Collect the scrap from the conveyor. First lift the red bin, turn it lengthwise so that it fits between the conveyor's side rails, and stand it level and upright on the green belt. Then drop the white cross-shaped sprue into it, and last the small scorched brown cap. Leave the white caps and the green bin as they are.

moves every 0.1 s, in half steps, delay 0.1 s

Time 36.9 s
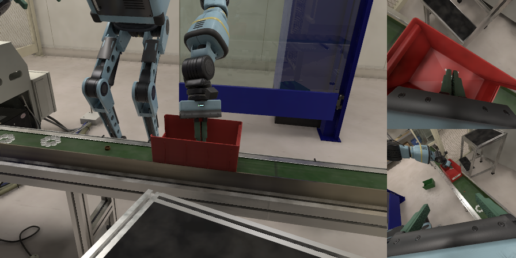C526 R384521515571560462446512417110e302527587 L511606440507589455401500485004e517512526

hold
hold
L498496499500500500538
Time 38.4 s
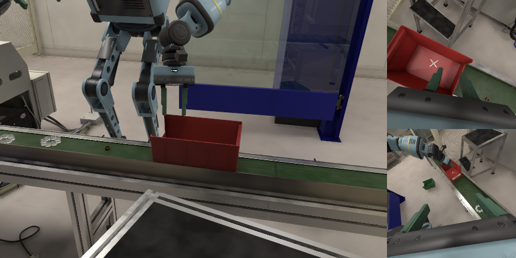C526 R384522515571560462446512417110e302527587 L489585449502588453400500496042e530500528

L404514546498514501500e474516489
L407528543496516501500e465528491
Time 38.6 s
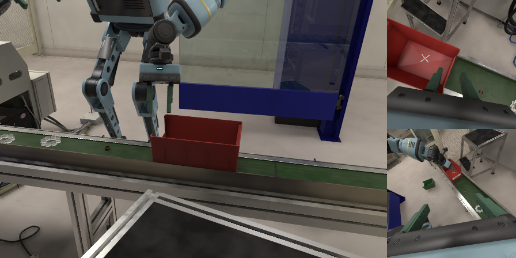C526 R384521515571560462446512417110e302527587 L478586455499588452400500502042e528501527

L410542542496516501500e456538492
L417554539498514501500e452544495
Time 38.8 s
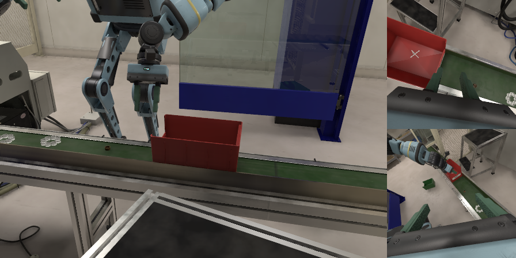C526 R384521515571560462446512417110e302527587 L468589459496587451400500508042e524504526

L420562536498514501500e447548498
L422566535498514499500e444550501
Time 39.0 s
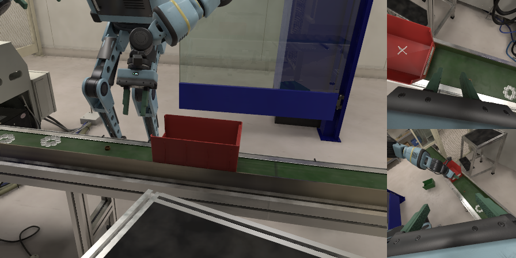C526 R384521515571560462446512417110e302527587 L459594463493586450401499513042e519509525

L427564534496514499500e441548505
L438556531496512501500e448540507
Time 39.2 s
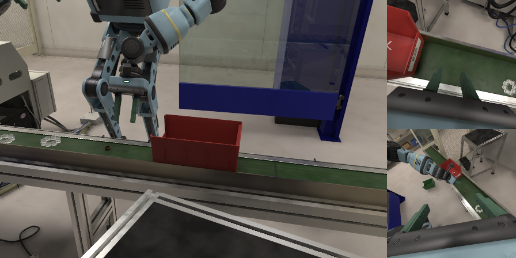C526 R384522515571560462446512417110e302527587 L450602467491586450402500518042e513514525

L450544524498510501500
L467528514
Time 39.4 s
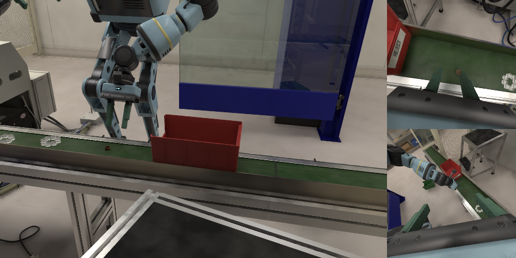C526 R384521515571560462446512417110e302527587 L443608470488585449403500523042e507519526

L483516508500502500500
L493506502
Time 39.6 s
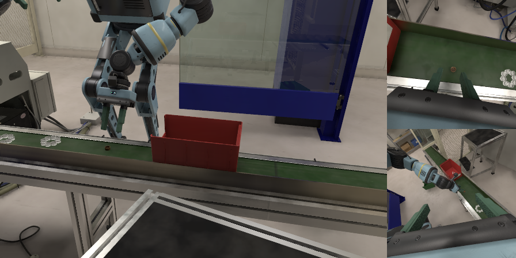C526 R384521515571560462446512417110e302527587 L439611472487585449403500525042e503521526

hold
L498500501
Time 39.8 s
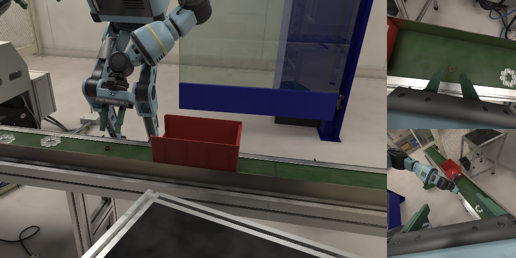C526 R384521515571560462446512417110e302527587 L438612472487585449403500526042e502522527

hold
hold
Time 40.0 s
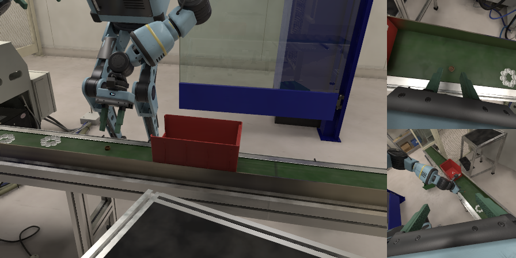C526 R384521515571560462446512417110e302527587 L438612472487585449403500526042e502522527

hold
L498510493500502500500
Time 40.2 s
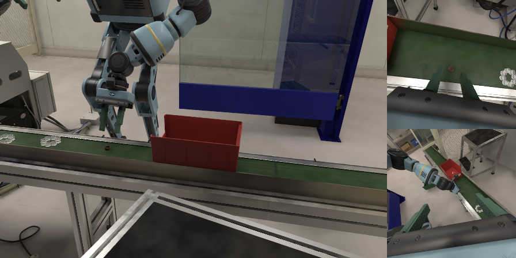C526 R384521515571560462446512417110e302527587 L438612472487585449403500526042e502522527

L495520488
L492530483
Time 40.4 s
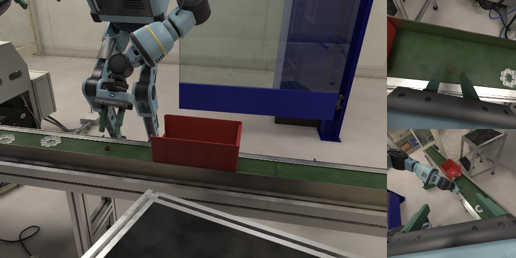C526 R384521515571560462446512417110e302527587 L438614471486585449404500526042e502522527

L493536481498502499500
L494538484
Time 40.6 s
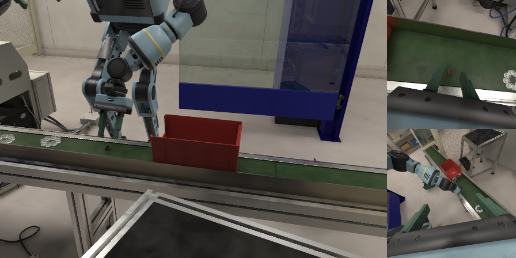C526 R384521515571560462446512417110e302527587 L437617470486585449404500527042e499524527

L495534488
L498524493
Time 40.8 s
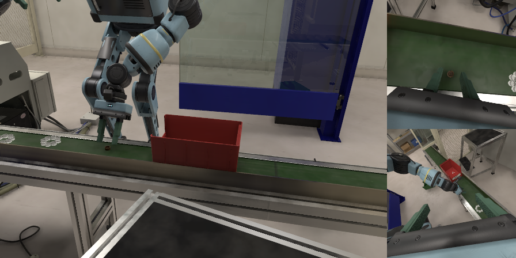C526 R384521515571560462446512417110e302527587 L436621468486585449404501527042e495526528

L499516498
L499508498
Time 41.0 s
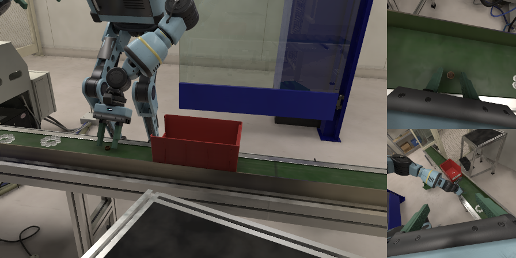C526 R384521515571560462446512417110e302527587 L436624467486585449404501527042e492527529

L501504498
hold
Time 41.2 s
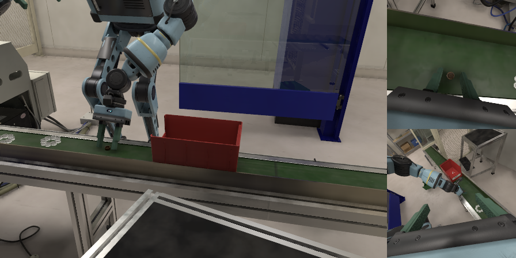C526 R384521515571560462446512417110e302527587 L436624467486585449404501527042e491528529

L500502500
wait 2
L500500500499500502460
L500500500501500502460
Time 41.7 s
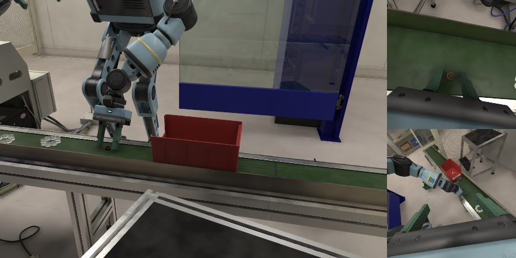C526 R384521515571560462446512417110e302527587 L436625467486585449404501527042e491528529

L500500500502500501460
L498500501500500500500
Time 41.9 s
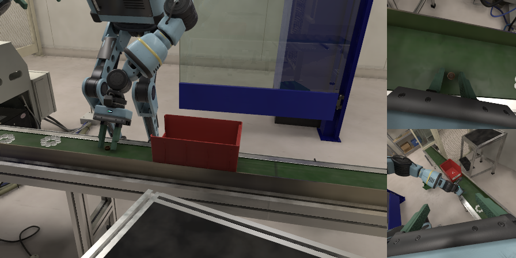C526 R384521515571560462446512417110e302527587 L436624467485585449404500527026e491528529

hold
hold
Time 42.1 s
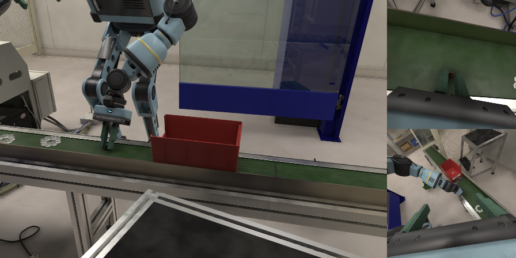C526 R384521515571560462446512417110e302527587 L436624467485585449404500527015e491528529

hold
hold
L502488499500498500500
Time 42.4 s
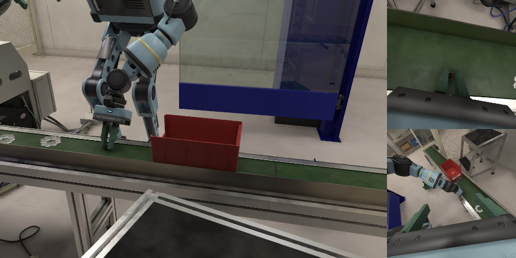C526 R384521515571560462446512417110e302527587 L436624467485585449404500527015e491528529

L505472497500496500500
L517450492502494499500e537468479
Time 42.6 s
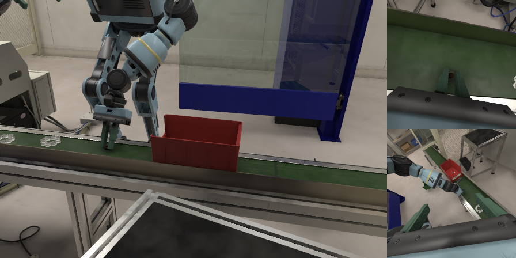C526 R384521515571560462446512417110e302527587 L436624467486585449404500527015e492528529

L530432488504490499500e551456474
L549422478504488499500e562450478
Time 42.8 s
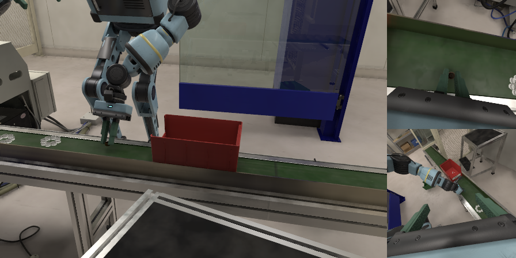C526 R384522515571560462446512417110e302527587 L437619467487585449403500525015e495525527

L564422472504488499500e567448483
L571422468504488499500e566446487
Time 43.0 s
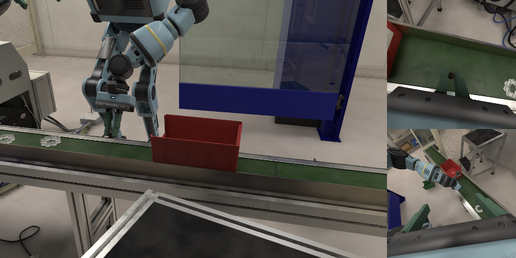C526 R384521515571560462446512417110e302527587 L442610465490586449402500520015e502519525

L572422466504488499500e562446492
L576426465502488499500e557448497
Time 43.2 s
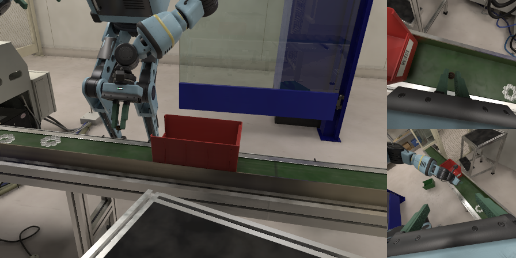C526 R384522515571560462446512417110e302527587 L450602461492586450401500515015e509514523

L582434466502486499500e553452502
L589448464504486501500e550458505
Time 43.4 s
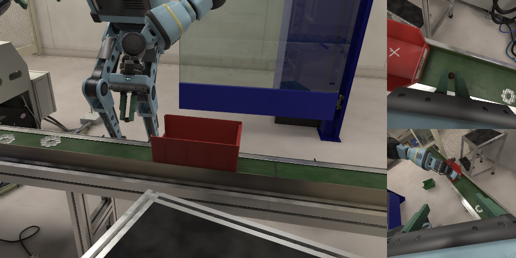C526 R384521515571560462446512417110e302527587 L458593458495587451401500511015e516508523

L595462462504486499500e545464510
L602476461504486499500e538474512
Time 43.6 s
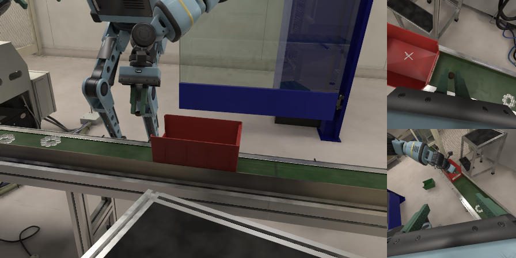C526 R384522515571560462446512417110e302527587 L467587454497587452400499505015e521503523

L601490463504486499500e530482512
L601510465504486499500e518492509
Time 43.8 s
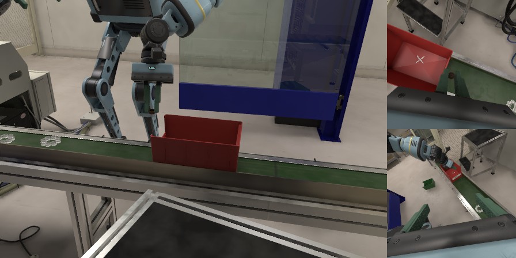C526 R384521515571560462446512417110e302527587 L478584450500588453400500500015e525500525

L591528469502486501500e505504505
L568552477
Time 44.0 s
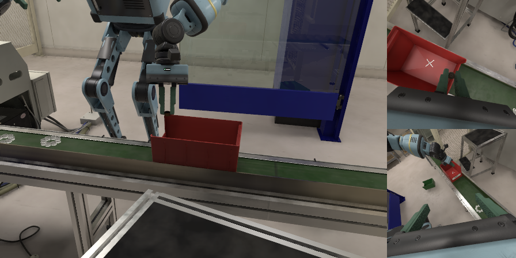C526 R384522515571560462446512417110e302527587 L489585446502589454400500495015e527499526

L543572487500496500500
L520578495
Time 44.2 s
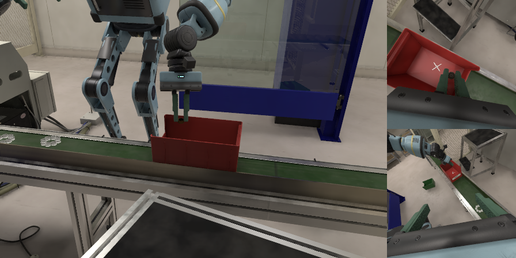C526 R384521515571560462446512417110e302527587 L498590443504589455400500491015e527501526

L507570498
L500550500
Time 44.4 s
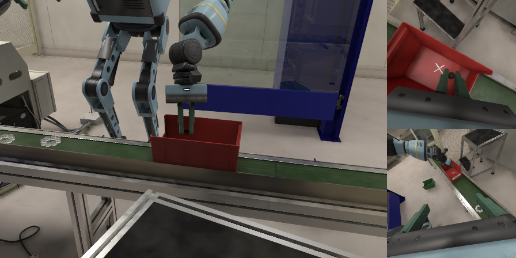C526 R384522515571560462446512417110e302527587 L500598443504589455400500491015e523506526

L500528500
L502512501
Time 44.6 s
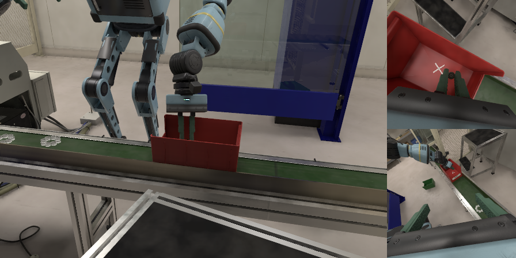C526 R384522515571560462446512417110e302527587 L500604443504589455400500491015e519510526

L500504500
L498502499
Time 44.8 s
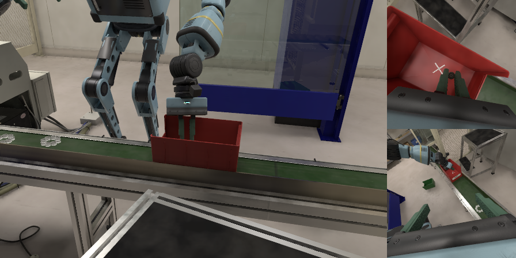C526 R384521515571560462446512417110e302527587 L501606443504589455400500491015e518511526

hold
hold
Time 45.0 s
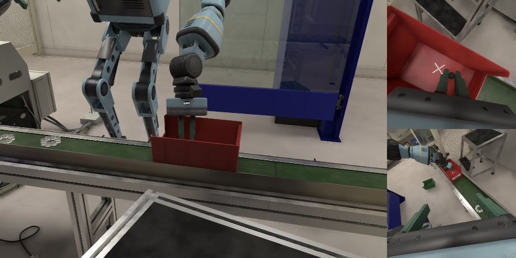C526 R384521515571560462446512417110e302527587 L501606443504589455400500491015e518511526

hold
L502496501500500500540
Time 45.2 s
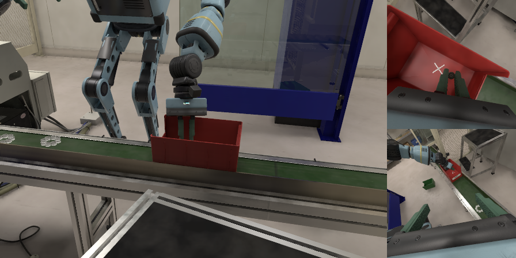C526 R384521515571560462446512417110e302527587 L500606443504589455400500491015e518511526

L502492501500500500540
L500486500500500500540
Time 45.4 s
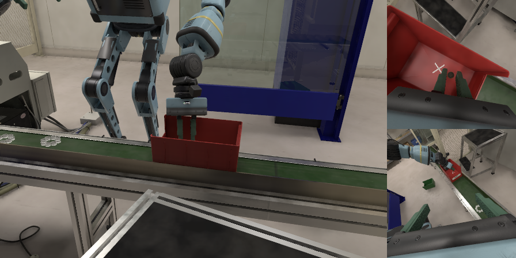C526 R384521515571560462446512417110e302527587 L501605443504589455400500491029e518511526

L498480501500500500534
L499456504
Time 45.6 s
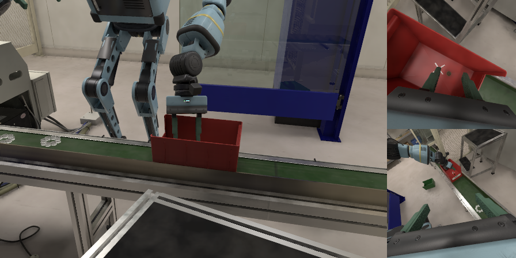C526 R384521515571560462446512417110e302527587 L501604443504589455400500491058e519510526

L500432508
L501416519496502499500e561446512
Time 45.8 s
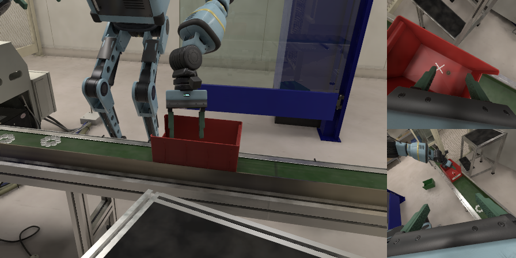C526 R384522515571560462446512417110e302527587 L500598443504589455400500490070e522507526

L500410531492502498500
L498414547490500499500
